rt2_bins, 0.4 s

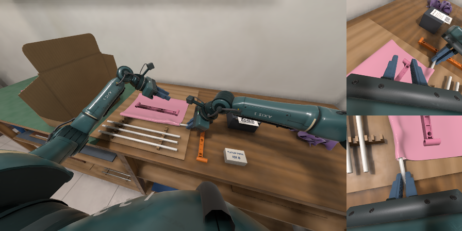R 491 46 29, 19 49 -85, 97 2 23, 9. L 581 180 115, 36 -74 -57, -90 -44 0, 30. Base. Head 15 42. Camera 110 22 428, 72 19 -67, 26 -97 0

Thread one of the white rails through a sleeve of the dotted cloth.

0 127 128 128 128 128 128 200 128 128 128 128 128 128 185 128 128 128 128 128
